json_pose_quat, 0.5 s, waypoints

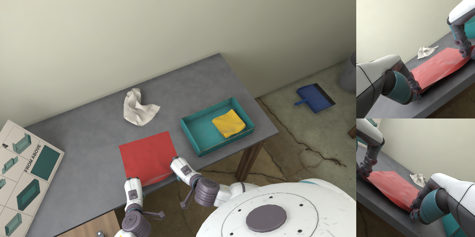R 555 -54 769, 42 2 -91, 91 4 42, 0, tips 21 46 155, 30 63 155, 6 64 154. L 574 133 768, 41 -9 -91, -88 21 -42, 0, tips 19 -48 155, 30 -63 155, 6 -63 155. Base. Camera 112 144 2007, 46 -24 -85, -51 -86 -4
{"right": {"position": [0.555, -0.054, 0.769], "rotation": [0.147, 0.674, 0.707, 0.157], "gripper": 0.000, "thumb": [0.021, 0.046, 0.155], "index": [0.030, 0.063, 0.155], "middle": [0.006, 0.064, 0.154]}, "left": {"position": [0.574, 0.133, 0.768], "rotation": [0.135, -0.605, 0.767, -0.167], "gripper": 0.000, "thumb": [0.019, -0.048, 0.155], "index": [0.030, -0.063, 0.155], "middle": [0.006, -0.063, 0.155]}, "base": [0.000, 0.000, 0.000]}

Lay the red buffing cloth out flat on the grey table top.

{"right": {"position": [0.538, -0.054, 0.771], "rotation": [0.123, 0.678, 0.713, 0.129], "gripper": 0.005, "thumb": [0.022, 0.047, 0.153], "index": [0.030, 0.075, 0.154], "middle": [0.006, 0.070, 0.154]}, "left": {"position": [0.562, 0.135, 0.770], "rotation": [0.111, -0.610, 0.772, -0.139], "thumb": [0.023, -0.050, 0.152], "index": [0.030, -0.073, 0.153], "middle": [0.006, -0.068, 0.154]}}
